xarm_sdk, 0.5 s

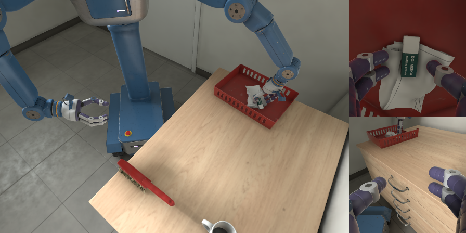R 469 -72 190, -3 96 -27, 100 3 1, 56, tips 0 -37 145, 12 36 147, -12 36 147. L 384 662 43, -17 -10 -98, 12 -99 8, 50, tips 0 34 145, 12 -33 146, -12 -33 147. Camera 997 153 799, -60 6 -80, 13 99 -2
right.set_servo_cartesian([468.5, -71.7, 189.9, 178.9, -74.2, 92.9])
right.set_gripper_position(376)
right.move_thumb(0.0, -37.1, 145.5)
right.move_index(11.5, 35.7, 146.6)
right.move_middle(-11.5, 35.8, 146.7)
left.set_servo_cartesian([383.6, 662.1, 42.6, 175.6, 10.3, 6.2])
left.set_gripper_position(335)
left.move_thumb(0.0, 34.0, 145.4)
left.move_index(11.5, -32.9, 146.4)
left.move_middle(-11.5, -32.6, 146.7)

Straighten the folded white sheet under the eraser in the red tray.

right.set_servo_cartesian([468.4, -71.6, 189.8, 178.9, -74.2, 92.8])
right.set_gripper_position(379)
right.move_thumb(0.0, -37.2, 145.4)
right.move_index(11.5, 35.7, 146.3)
right.move_middle(-11.5, 36.3, 147.0)
left.set_servo_cartesian([382.6, 661.9, 33.2, 175.6, 10.2, 6.2])
left.set_gripper_position(338)
left.move_thumb(0.0, 34.3, 145.4)
left.move_index(11.5, -32.5, 146.6)
left.move_middle(-11.5, -32.2, 146.8)
